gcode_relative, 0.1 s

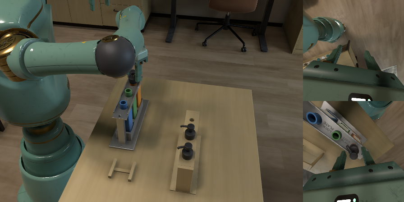R 397 -144 179, 0 0 -100, -47 88 0, 47. L 331 236 293, -7 11 -99, 86 51 0, 68. Base. Camera 265 -967 776, 18 73 -66, 97 -24 0

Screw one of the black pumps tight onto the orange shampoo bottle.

T1 G91 G1 X0.1 Y0.0 Z-2.1 A0.0 B0.0 C0.7 S26.6
